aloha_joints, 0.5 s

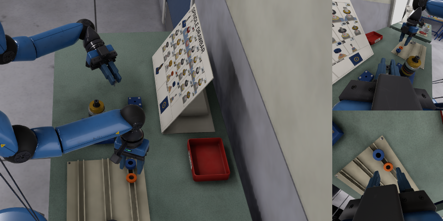R joints -19 23 68 0 -90 -46, 549 -55 933, 1 0 -100, 90 -43 0, 47. L joints 34 10 76 70 -95 -97, 518 259 1019, 43 -83 -34, -89 -46 0, 14. Torso joints 845. Base. Camera 451 -1014 2175, 14 69 -71, 99 -13 6
[0.593, 0.168, 1.322, 1.216, -1.650, -1.685, 0.15, -0.330, 0.404, 1.179, 0.000, -1.577, -0.798, 0.50, 0.845, 0.000, 0.000, 0.000]

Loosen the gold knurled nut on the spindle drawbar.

[0.593, 0.168, 1.322, 1.216, -1.650, -1.685, 0.00, -0.351, 0.397, 1.255, 0.003, -1.646, -0.508, 0.50, 0.845, 0.000, 0.000, 0.000]
